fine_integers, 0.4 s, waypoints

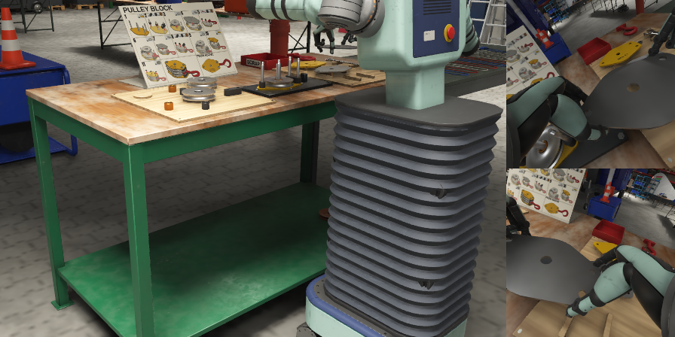R 428 -266 979, -1 50 -87, 100 1 -1, 50, tips 11 -3 105, 11 81 106, 5 38 54. L 429 -126 977, 1 -32 -95, -100 -2 0, 24, tips 12 -12 104, 12 -60 105, 5 -37 60. Base. Camera -827 1322 1248, 70 -62 -35, -66 -75 1
42833,-26572,97873,-19151,-19341,-5041,5018,1130,-329,10506,1103,8137,10569,501,3761,5361,42852,-12580,97716,20641,-20226,3441,2384,1158,-1206,10400,1235,-6013,10500,535,-3685,6027,0,0,0

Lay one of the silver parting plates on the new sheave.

44709,-18169,98321,-19255,-19434,-4973,3543,1422,1643,10700,1297,6214,10760,499,3785,5412,44696,-4404,97720,20446,-20337,3446,2094,1407,-1420,10406,1280,-5766,10486,532,-3693,6046,7,-24,1
